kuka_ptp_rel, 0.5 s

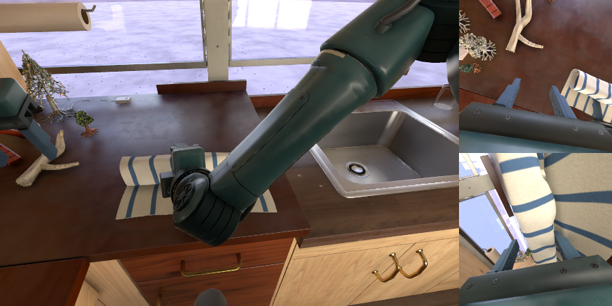R joints 123 0 -122 124 -145 73 47, 441 68 1036, 86 29 -43, -44 -1 -90, 70. L joints 143 66 -121 119 -76 90 -121, 401 301 1115, 24 5 -97, 19 -98 0, 60. Torso joints 389. Base. Camera 115 -7 1328, 78 -6 -63, -8 -100 0

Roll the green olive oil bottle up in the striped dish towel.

R: PTP_REL {A1 4.80, A2 9.26, A3 9.12, A4 -6.98, A5 35.11, A6 -16.67, A7 -24.35}
R: GRIP(86.4)
L: PTP_REL {A1 -0.12, A2 0.03, A3 -0.08, A4 0.10, A5 -0.14, A6 -0.14, A7 0.06}
SET_torso({t1 1.2})
